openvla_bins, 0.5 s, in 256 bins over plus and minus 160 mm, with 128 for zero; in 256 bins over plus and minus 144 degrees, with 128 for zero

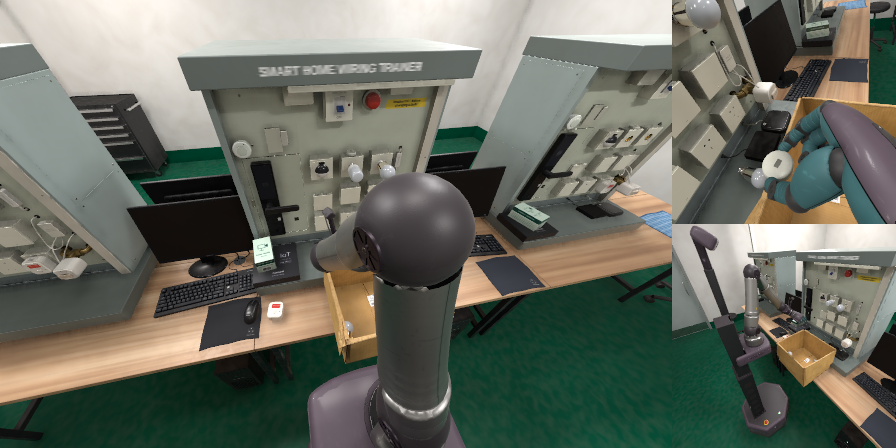R 48 46 754, -18 1 98, 97 -16 18, 18, tips 15 23 124, 15 68 126, 7 44 66, -10 42 59, -22 41 53. Base. Head -12 43. Camera 950, 0 -73 -68

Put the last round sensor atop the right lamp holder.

188 45 132 129 127 128 9 128 128 128 128 128 128 128 128 128 128 128 128 128 128 128 128 128 128 128 128
